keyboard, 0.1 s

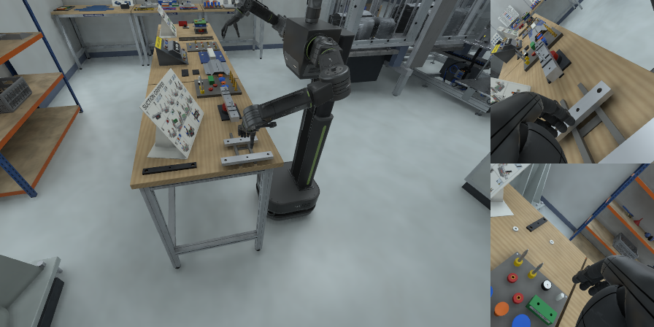R -81 385 1620, 0 100 0, -97 0 -23, 81, tips 13 -10 103, 18 89 104, 3 89 105, -11 90 102, -24 88 86. L 30 593 797, 0 100 1, 23 1 -97, 67, tips 13 1 105, 18 -79 105, 3 -80 105, -10 -80 102, -23 -78 91. Base. Camera 1595, 1 67 74, 100 -2 0

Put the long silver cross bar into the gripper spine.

L> f2 x1
